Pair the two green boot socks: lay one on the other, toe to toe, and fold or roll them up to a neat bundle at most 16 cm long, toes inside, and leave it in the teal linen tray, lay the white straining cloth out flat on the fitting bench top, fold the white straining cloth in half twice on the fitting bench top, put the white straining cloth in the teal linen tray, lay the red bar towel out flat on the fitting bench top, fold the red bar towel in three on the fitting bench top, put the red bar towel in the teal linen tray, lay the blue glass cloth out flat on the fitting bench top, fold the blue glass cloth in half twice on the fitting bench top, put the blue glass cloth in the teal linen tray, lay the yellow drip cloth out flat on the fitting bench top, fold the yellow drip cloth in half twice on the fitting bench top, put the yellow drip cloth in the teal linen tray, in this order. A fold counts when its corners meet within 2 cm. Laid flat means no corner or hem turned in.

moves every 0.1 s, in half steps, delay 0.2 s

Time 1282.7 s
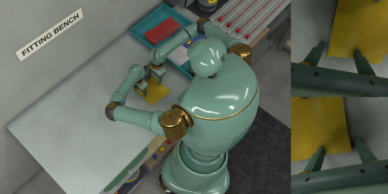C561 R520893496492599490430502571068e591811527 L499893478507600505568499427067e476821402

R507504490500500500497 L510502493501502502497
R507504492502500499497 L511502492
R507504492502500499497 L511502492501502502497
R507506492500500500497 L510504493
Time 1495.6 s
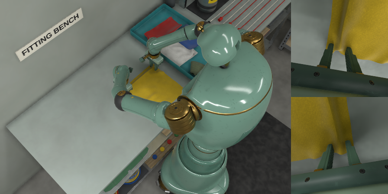C561 R520894519501600500428501569028e587800508 L475893474499600500570501429028e489800405

R477480400488480507506 L593480527507518490506
R476480398 L599480525
R475480396
L608480524508520487500
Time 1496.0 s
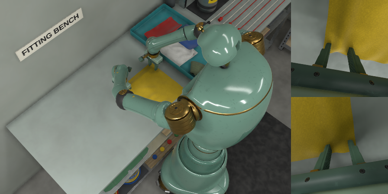C561 R519894520501600500428501569039e586800507 L472894475498600500570501429039e490801407

hold
hold
hold
hold
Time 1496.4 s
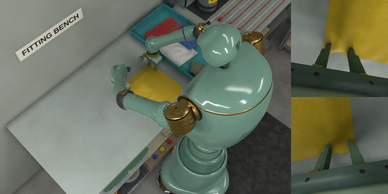C561 R518894521501600500428501569039e585800506 L472894475499600500570501429039e491801407

R477464370484474509505 L657458542512530483505
R486452388488478507506 L649444535509530486506
R497434417492484503500 L601428514504520492500
R509424426 L545424486499506496500
R513416415492482503500 L552418479499508496500
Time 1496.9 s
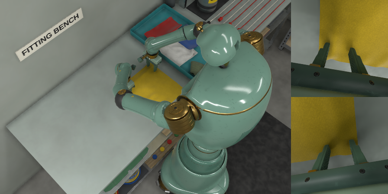C561 R517891518501600499426501568045e587799508 L479891478501600501566500425045e489800406

R522412413494484502504 L575412476501512494504
R531412419494486502500 L584410472502514496500
R536414425493488500503 L580412467501514494503
R537416430494488499500 L572414463501512494500
